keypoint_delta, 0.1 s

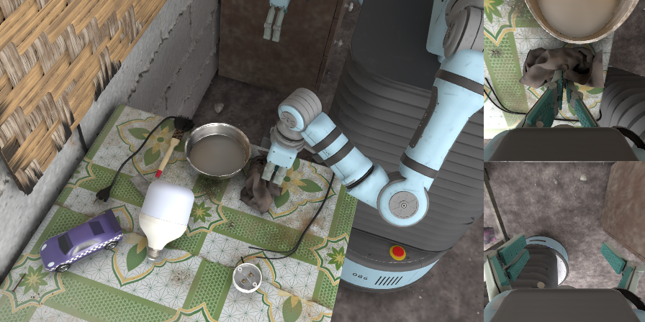R 168 960 1168, 0 100 0, 32 0 95, 120. L 130 901 606, -8 99 6, 32 -4 95, 5. Camera 949, 5 82 58, 100 -7 0

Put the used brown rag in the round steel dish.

R500500500500500500500500500 L499449496496498508499499517
